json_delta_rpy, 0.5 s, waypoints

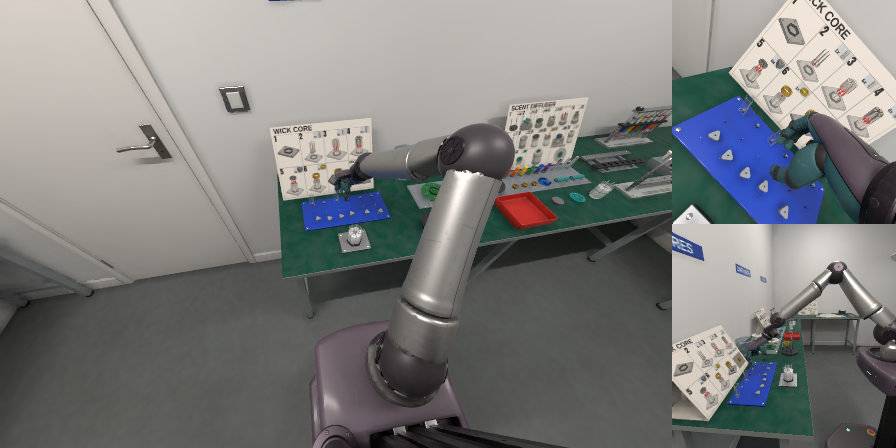R 648 20 891, -1 2 -100, 95 31 0, 32, tips 15 24 125, 24 71 126, 7 71 126, -10 40 66, -21 39 59. Base. Head -9 52. Camera 17 142 1518, 61 -9 -79, -15 -99 0

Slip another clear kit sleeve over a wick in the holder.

{"arm": {"position": {"x": 62.2, "y": 16.4, "z": -15.5}, "rotation": {"roll": -1.1, "pitch": -0.5, "yaw": -38.0}, "thumb": {"thumb_x": 0.1, "thumb_y": 0.0, "thumb_z": 0.0}, "index": {"index_x": -0.3, "index_y": -0.8, "index_z": 0.1}, "middle": {"middle_x": 0.0, "middle_y": -0.5, "middle_z": 0.1}, "ring": {"ring_x": 0.0, "ring_y": 0.5, "ring_z": -0.2}, "little": {"little_x": 0.2, "little_y": -0.1, "little_z": -0.1}}}
